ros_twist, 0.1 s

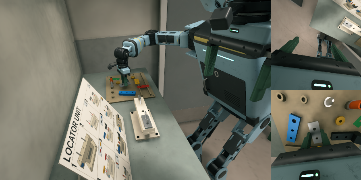R 473 -419 901, 0 -1 -100, 12 -99 1, 31. L 432 291 1239, 0 0 -100, 0 -100 0, 110. Base. Camera 721 501 1407, -28 -81 -51, -93 36 -5

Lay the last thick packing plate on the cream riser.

right_twist: {linear: {x: 0.005, y: 0.154, z: 0.113}, angular: {x: -0.01, y: 0.02, z: 0.63}}
right_gripper: {position: 0.000}
left_twist: {linear: {x: 0.000, y: 0.000, z: 0.000}, angular: {x: 0.00, y: 0.00, z: 0.00}}
left_gripper: {position: 0.110}
cmd_vel: {linear: {x: 0.000, y: 0.000}, angular: {z: 0.00}}
